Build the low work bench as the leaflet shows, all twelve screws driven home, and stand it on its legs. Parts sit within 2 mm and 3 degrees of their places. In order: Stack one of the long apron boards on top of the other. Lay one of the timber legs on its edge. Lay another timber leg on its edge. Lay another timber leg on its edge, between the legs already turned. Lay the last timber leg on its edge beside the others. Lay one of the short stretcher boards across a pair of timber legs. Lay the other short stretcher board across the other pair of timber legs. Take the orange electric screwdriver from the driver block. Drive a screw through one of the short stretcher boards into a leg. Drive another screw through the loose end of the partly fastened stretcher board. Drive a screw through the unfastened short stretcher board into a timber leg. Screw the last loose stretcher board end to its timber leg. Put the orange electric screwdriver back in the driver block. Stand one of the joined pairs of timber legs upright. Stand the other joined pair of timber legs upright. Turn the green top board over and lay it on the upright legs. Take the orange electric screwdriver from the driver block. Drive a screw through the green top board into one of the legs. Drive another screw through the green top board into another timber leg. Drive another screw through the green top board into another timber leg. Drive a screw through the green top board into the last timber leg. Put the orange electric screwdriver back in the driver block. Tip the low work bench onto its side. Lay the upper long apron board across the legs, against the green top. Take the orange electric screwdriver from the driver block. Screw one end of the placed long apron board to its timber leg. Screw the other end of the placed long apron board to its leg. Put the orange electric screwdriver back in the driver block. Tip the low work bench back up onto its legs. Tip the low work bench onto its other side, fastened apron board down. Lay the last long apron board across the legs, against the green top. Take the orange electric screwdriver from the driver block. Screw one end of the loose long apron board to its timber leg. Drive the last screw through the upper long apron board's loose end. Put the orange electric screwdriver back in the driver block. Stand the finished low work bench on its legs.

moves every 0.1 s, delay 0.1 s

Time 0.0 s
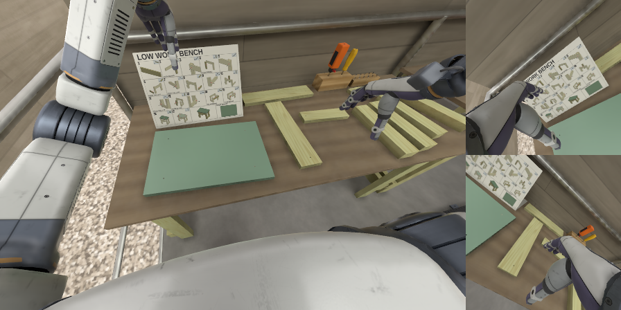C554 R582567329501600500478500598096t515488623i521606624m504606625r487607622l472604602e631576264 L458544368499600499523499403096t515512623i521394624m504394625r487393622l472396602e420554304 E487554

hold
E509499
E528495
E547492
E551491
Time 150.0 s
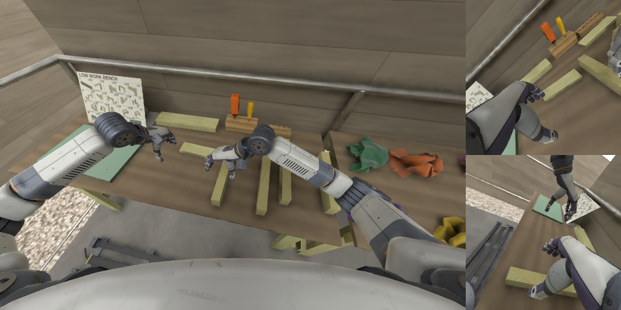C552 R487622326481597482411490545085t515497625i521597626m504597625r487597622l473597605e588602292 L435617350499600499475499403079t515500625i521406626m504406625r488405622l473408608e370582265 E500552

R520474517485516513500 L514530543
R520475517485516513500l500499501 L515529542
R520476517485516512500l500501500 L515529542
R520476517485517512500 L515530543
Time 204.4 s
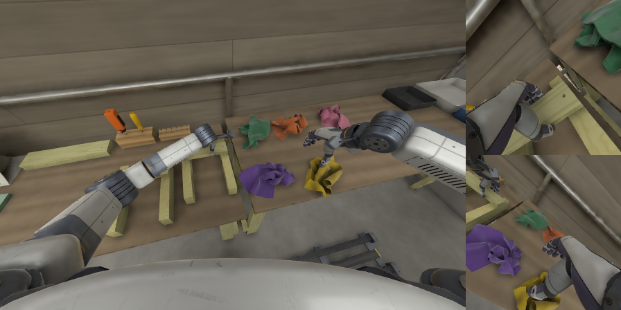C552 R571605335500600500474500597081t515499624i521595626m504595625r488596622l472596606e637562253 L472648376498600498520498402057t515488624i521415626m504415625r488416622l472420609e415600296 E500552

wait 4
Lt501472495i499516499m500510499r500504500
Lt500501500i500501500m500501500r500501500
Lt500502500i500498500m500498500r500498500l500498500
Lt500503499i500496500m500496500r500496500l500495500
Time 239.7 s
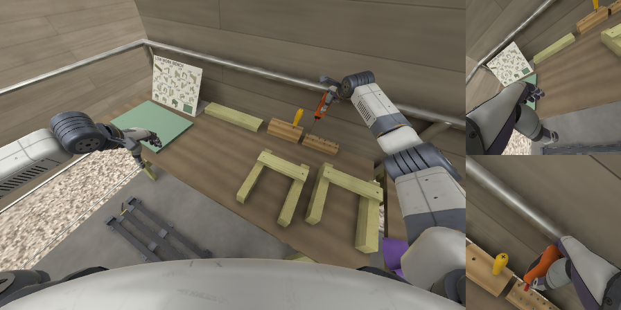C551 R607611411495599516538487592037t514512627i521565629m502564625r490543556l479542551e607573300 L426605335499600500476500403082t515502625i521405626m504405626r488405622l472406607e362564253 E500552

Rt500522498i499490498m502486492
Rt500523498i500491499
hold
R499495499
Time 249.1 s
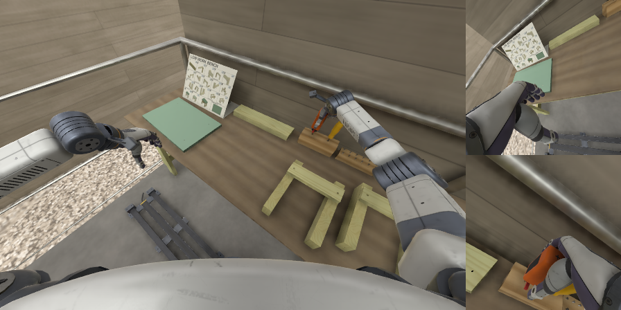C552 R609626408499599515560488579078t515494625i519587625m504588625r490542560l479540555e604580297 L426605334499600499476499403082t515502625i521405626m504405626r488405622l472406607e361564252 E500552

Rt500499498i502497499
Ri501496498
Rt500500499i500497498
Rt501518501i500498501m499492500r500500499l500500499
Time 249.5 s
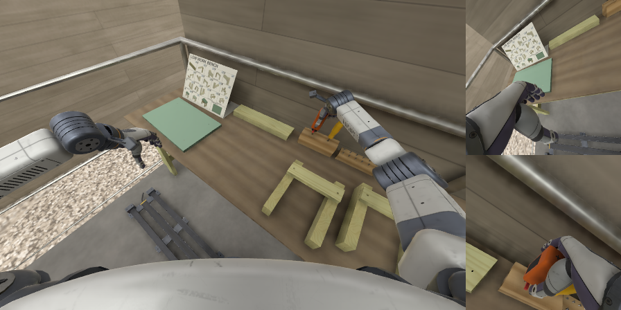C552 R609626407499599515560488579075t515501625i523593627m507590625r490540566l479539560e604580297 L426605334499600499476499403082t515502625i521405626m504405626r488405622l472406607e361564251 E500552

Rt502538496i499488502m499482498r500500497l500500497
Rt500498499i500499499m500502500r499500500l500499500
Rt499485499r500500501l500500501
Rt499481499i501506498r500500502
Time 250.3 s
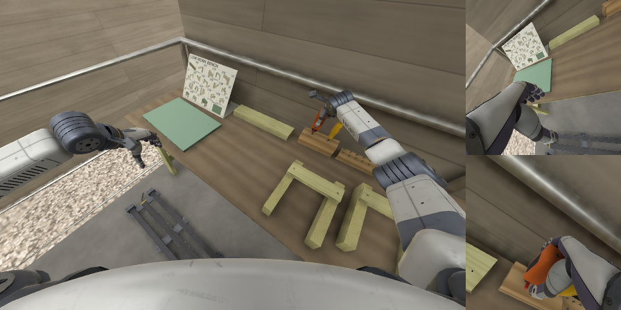C552 R609626407499599515561488579075t515501624i524591625m506591625r490540566l478539560e604580297 L426605334499600499476499403082t515502625i521405626m504405626r488405622l472406607e361564251 E500552

R495486496496502503500
R495479495497503503500
R496472495497503502500
R496465493
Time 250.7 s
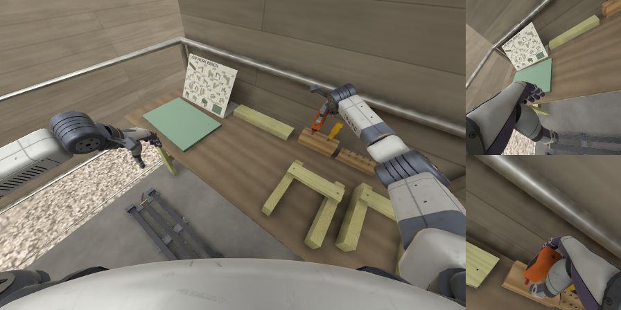C552 R607620406496599511564494577073t515503624i524591625m506591625r490540566l478539560e605578297 L426605334499600499476499403082t515502625i521405626m504405626r488405622l472406607e361564251 E500552

R494460491499500501500
R489463485
R485468478
R486478469499500500500e519496484
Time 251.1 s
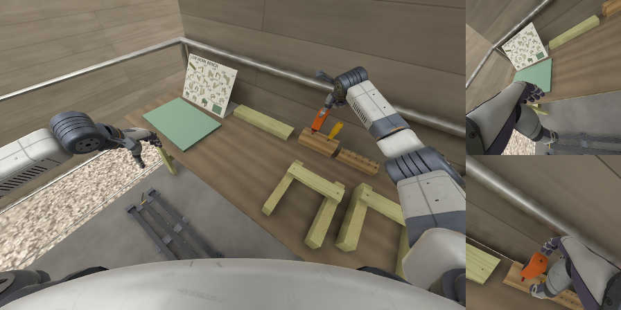C552 R605606402495599510565496576073t515503624i524590625m506591625r490540566l478539560e608574296 L426605334499600499476499403082t515502625i521405626m504405626r488405622l472406607e361564251 E500552

R490488463e523498478
R502500462498500499500
R515508464497499499500
R529515467496499499500
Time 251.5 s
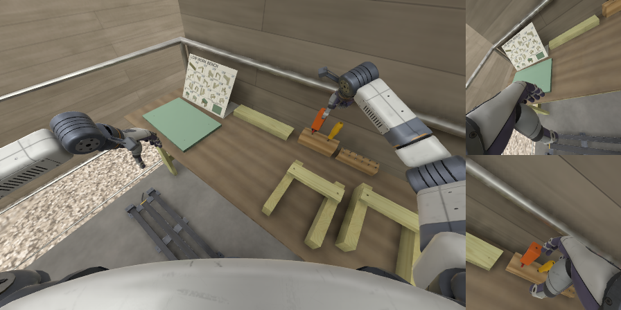C552 R601600388496599509565495576073t515503624i524590625m506591625r490540566l478539560e617574288 L426605334499600499476499403082t515502625i521405626m504405626r488405622l472406607e361564252 E500552

R539519469496499499500
R545519470497499498500
R547519470497499498500
R545521472497499498500
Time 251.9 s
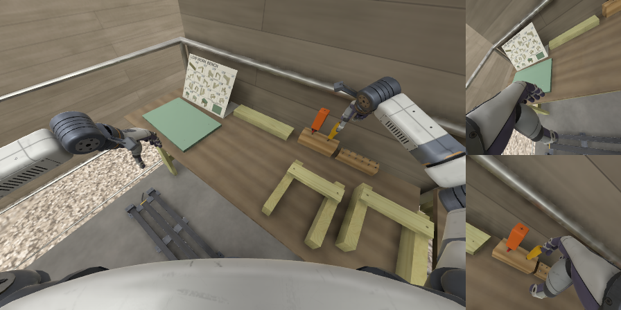C552 R615606375498600505564497577073t515503624i524590625m506591625r490540566l478539560e626573274 L426605334499600499476499403082t515502625i521405626m504405626r488405622l472406607e361564251 E500552

R542525475497499499500
R539530480497499499500
R538535484
R535540489e504499488
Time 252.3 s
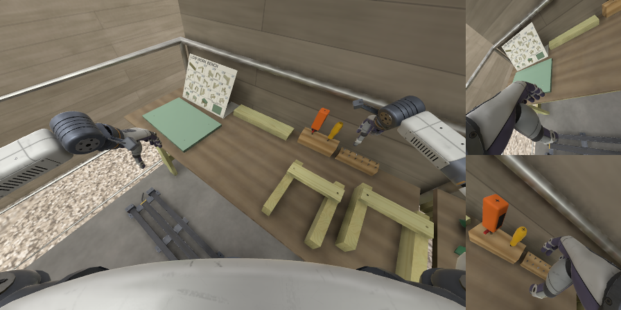C552 R633616365500600501563499578073t515503624i524590625m506591625r490540566l478539560e633571262 L426605334499600499476499403082t515502625i521405626m504405626r488405622l472406607e361564252 E500552

R533543494
R532544501
R530542508
R528536514
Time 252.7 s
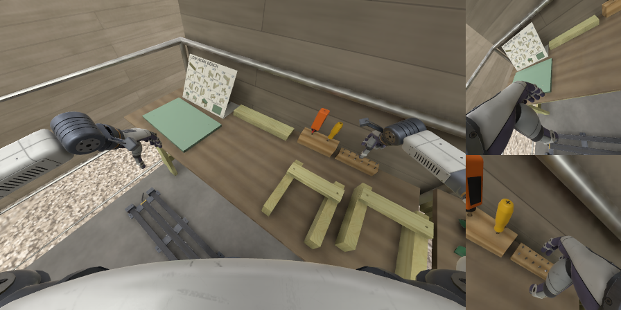C552 R647633362500600500562500578073t515503624i524590625m506591625r490540566l478539560e633573260 L426605334499600499476499403082t515502625i521405626m504405626r488405622l472406607e361564252 E500552

R524527518500500499500
R518517517
R511509514
R505503508
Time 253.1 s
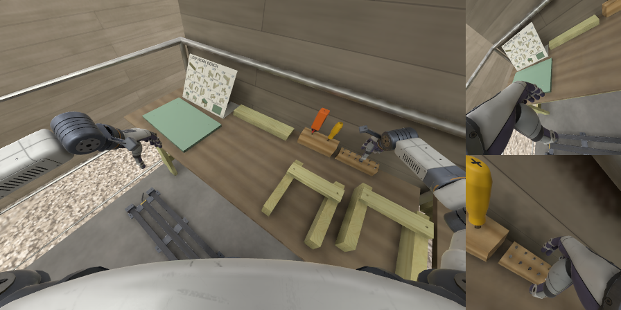C552 R657645368500600499562500578073t515503624i524590625m506591625r490540566l478539560e627580268 L426606334499600499476499403082t515502625i521405626m504405626r488405622l472406607e361564251 E500552

hold
hold
hold
hold
hold
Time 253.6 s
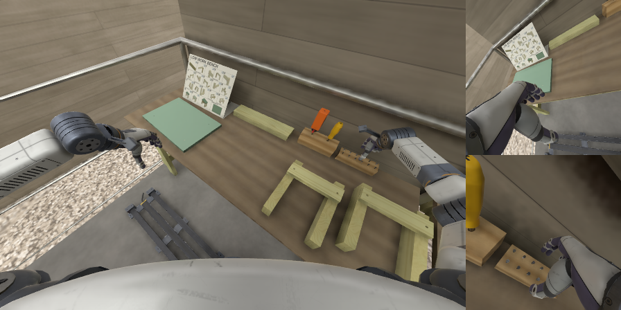C552 R658646370501600500562500578073t515503624i524590625m506591625r490540566l478539560e625581271 L426606334499600499476499403082t515502625i521405626m504405626r488405622l472406607e361564251 E500552

hold
R501500501
hold
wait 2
R501503500t500498500i500503500m500503500
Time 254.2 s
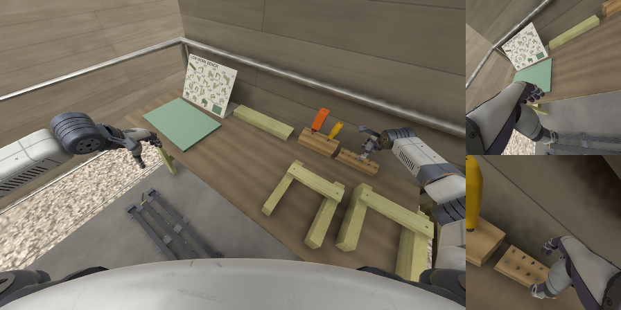C552 R659646370501600500562500578073t515503624i524590625m506591625r490540566l478539560e625581271 L426606334499600499476499403082t515502625i521405626m504405626r488405622l472406607e361564251 E500552

R502507499
R503513499500499500500m500502500
R503517499
R502520499
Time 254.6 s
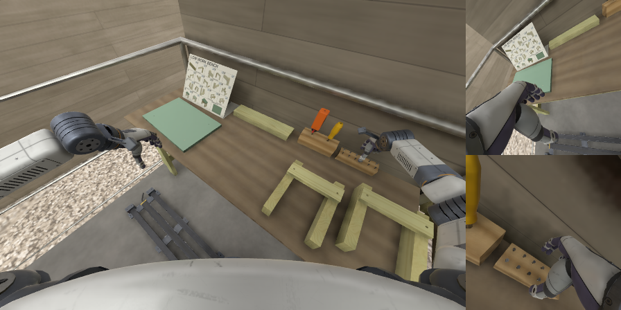C552 R659650370501600500562500579077t515501624i524593625m506593625r490540566l478539560e624582272 L426606334499600499476499403082t515502625i521405626m504405626r488405622l472406607e361564252 E500552

R502521499
R501521499
R501519499
R500515500
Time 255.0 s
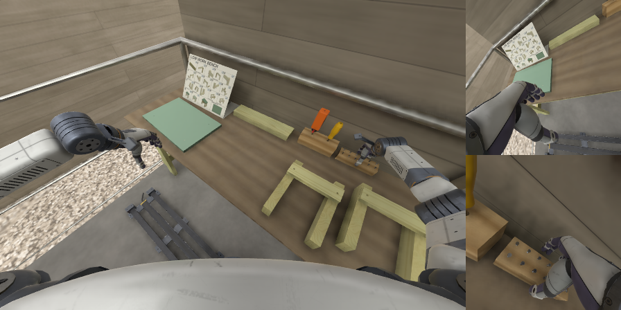C552 R660658370501600500562500579077t515501624i524593625m506593625r490540566l478539560e621585274 L426606334499600499476499403082t515502625i521405626m504405626r488405622l472406607e361564251 E500552

R500510500
hold
R500501500
hold
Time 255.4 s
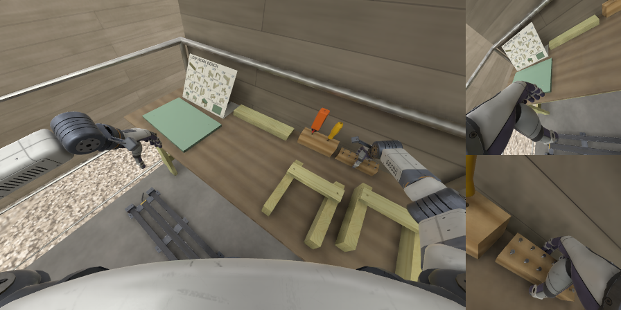C552 R660661370501600500562500579077t515501624i524593625m506593625r490540566l478539560e619587276 L426606334499600499476499403082t515502625i521405626m504405626r488405622l472406607e361564251 E500552

R500500500
hold
Rt500507500i500488500m500488500
hold
Rt500506500i500493500m500495500
Rt500506500i500497500m500497500
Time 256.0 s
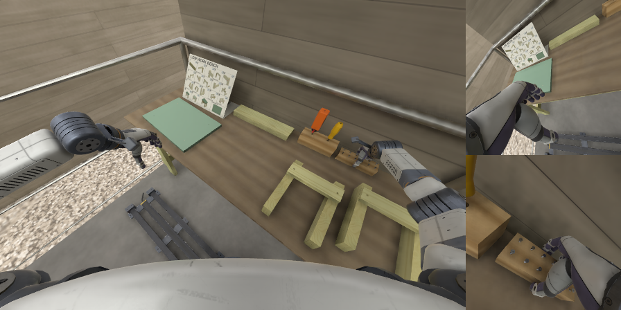C552 R660661370501600500562500579063t515506624i524584625m506584625r490540566l478539560e619587276 L426606334499600499476499403082t515502625i521405626m504405626r488405622l472406607e361564251 E500552

hold
Rt501506500i500497500m500497499
Rt501520498i499490499m500491498r500500497l501500498
Rt502533494i499484498m499485496
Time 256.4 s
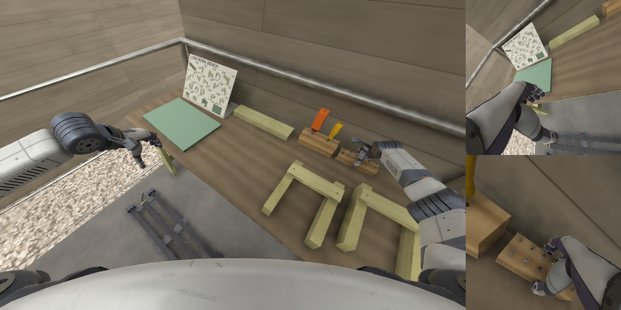C552 R660661370501600500562500579057t515509624i524581625m506581625r490540566l478539560e619587276 L426606334499600499476499403082t515502625i521405626m504405626r488405622l472406607e361564252 E500552

Rt502533494r500500497l501500497
Rt502528495m500487497r500500497
Rt501521498i499489499m500490499r500500497l501500498
Rt501515499i499491500m500493500r500500497l500500498
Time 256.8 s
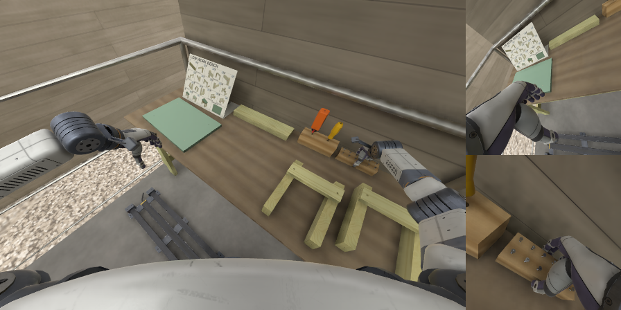C552 R660661370501600500562500579054t515511624i524580625m507580625r490540562l479539556e619587276 L426606334499600499476499403082t515502625i521405626m504405626r488405622l472406607e361564251 E500552

Rt501512500i499493500m500495500r500500497l500500498
Rt500508500i500495500m500496500l500500498
R498501499t500507500i500496500m500497500r500501498l500501498
R497501498t500506499r499502499l500501499
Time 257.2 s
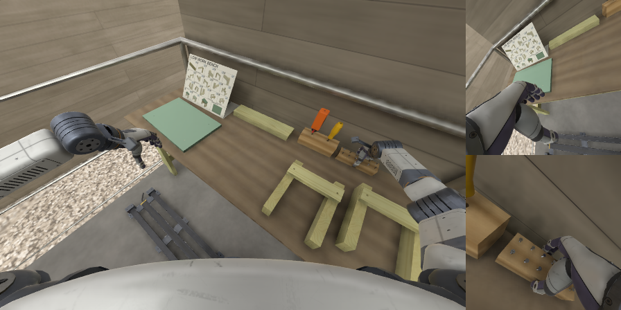C552 R660661370501600500562499579056t515510625i524580626m507580626r490540559l479539554e619587276 L426606334499600499476499403082t515502625i521405626m504405626r488405622l472406607e361564251 E500552

R496501497t501509499m500496499
R497501497t501512499i499493499m500494498l500501499
R498501498r500501499
Rt501510499r500501498
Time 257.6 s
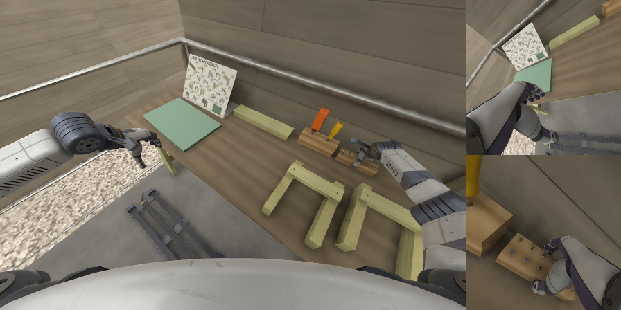C552 R659661369501600500562499579056t515510624i524580626m507581625r490542558l478541553e620587274 L426606334499600499476499403082t515502625i521405626m504405626r488405622l472406607e361564252 E500552

Rt501510500i500494500m500495500l500501499
Rt501509500r500501499
Ri500495500m499496500
hold
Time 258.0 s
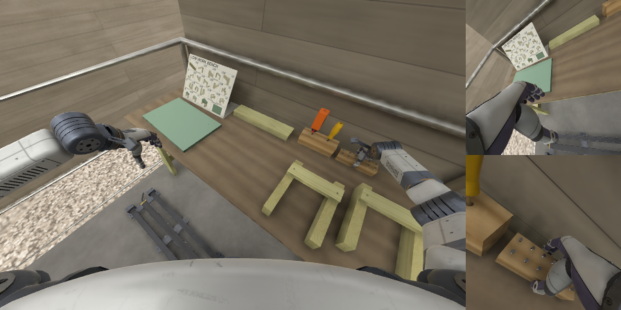C552 R659661369501600500562499579056t515510624i524581626m507581626r490543556l478542551e620587274 L426606334499600499476499403082t515502625i521405626m504405626r488405622l472406607e361564252 E500552

Ri499494499m500495499l501499500
R499501499t501510499
R497501497t501511499i499493499
R495501494
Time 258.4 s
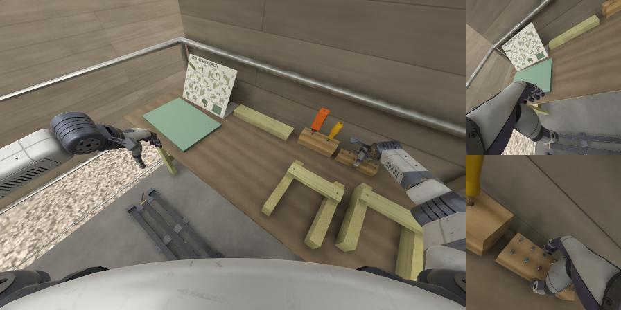C552 R659661368501600500562499579056t515510624i524581625m507581626r490543556l478541551e620587274 L426606334499600499476499403082t515502625i521405626m504405626r488405622l472406607e361564251 E500552

R494501491t500510500l500501500
R494501491t500509500i500494500
R495500493
R496500495
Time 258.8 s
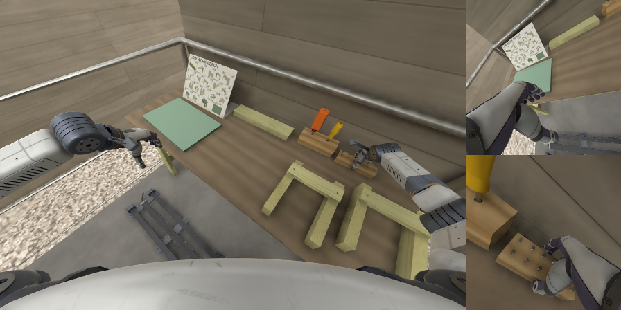C552 R656661365501600500562499579056t515510624i524581625m507581626r490543556l478542551e623587270 L426606334499600499476499403082t515502625i521405626m504405626r488405622l472406607e361564252 E500552

Rt501512499i499492499m499494499
Rt501513499m499493499
hold
Rt501512499
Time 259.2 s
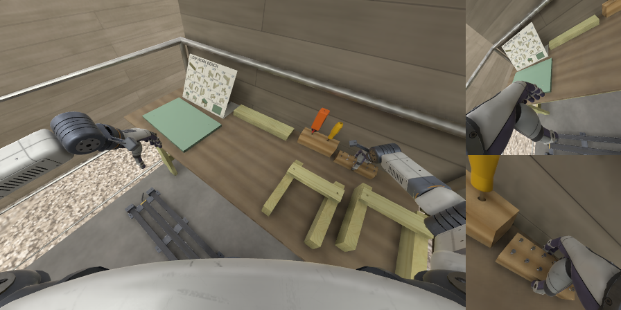C552 R655661364501600500562499579055t514510624i524580625m506581626r490543556l478542551e624587268 L426606334499600499476499403082t515502625i521405626m504405626r488405622l472406607e361564251 E500552

hold
Rt501511499i500494499m500494499
Rt501508500i500495500m500496500
Rt500503500i500498500m500499500
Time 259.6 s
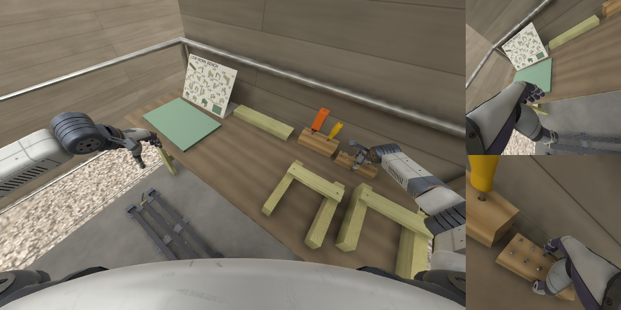C552 R655661364501600500562500579056t514510624i524581625m506581626r490543556l478542551e624586268 L426606334499600499476499403082t515502625i521405626m504405626r488405622l472406607e361564251 E500552

Rt500499500i500501500m500501500
Rt500497500i500503500m500503500
Rt500495500i500505500m500505500
Rt500492500i500509500m500509500r500499502l500498503
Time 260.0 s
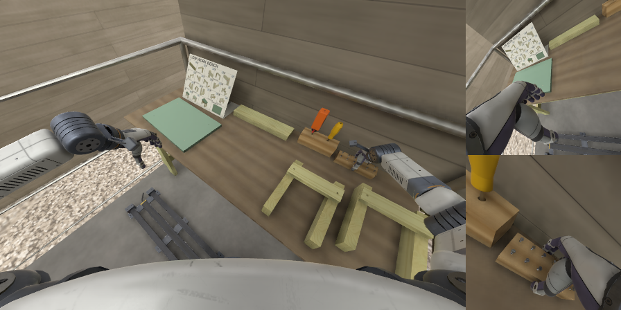C552 R655661364501600500562500579060t514508624i524583625m506583626r490543556l478542551e624587268 L426606334499600499476499403082t515502625i521405626m504405626r488405622l472406607e361564251 E500552

Rt501496500m500507500r500498506l500499503
Ri500504500r500499505l500499504
Rl500500503
Rr500500502
